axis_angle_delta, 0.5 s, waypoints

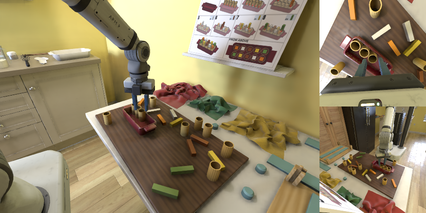R 484 183 89, 1 0 -100, 77 -64 1, 35. Camera 285 -316 404, 43 75 -51, 87 -49 1

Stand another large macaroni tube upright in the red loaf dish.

position: 7.3 6.7 2.9; rotation: 0.36 0.93 0.01 0.5
